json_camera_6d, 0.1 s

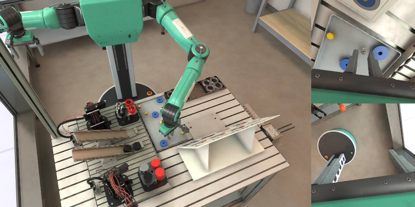R -633 -246 1173, 1 61 79, -98 17 -13, 110. L 73 171 1246, 1 62 79, -74 53 -41, 22. Base. Camera 1926, -1 -62 -78
{"right": {"position": [-0.633, -0.246, 1.173], "rotation": [0.211, 0.771, -0.601, -0.977, 0.170, -0.126], "gripper": 0.110}, "left": {"position": [0.073, 0.171, 1.246], "rotation": [0.670, 0.578, -0.466, -0.743, 0.532, -0.407], "gripper": 0.022}, "base": [0.000, 0.000, 0.000]}

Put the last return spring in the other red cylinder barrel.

{"right": {"position": [-0.633, -0.246, 1.173], "rotation": [0.211, 0.771, -0.600, -0.977, 0.170, -0.126], "gripper": 0.110}, "left": {"position": [0.073, 0.172, 1.248], "rotation": [0.670, 0.578, -0.466, -0.743, 0.532, -0.407], "gripper": 0.022}, "base": [0.000, 0.000, 0.000]}
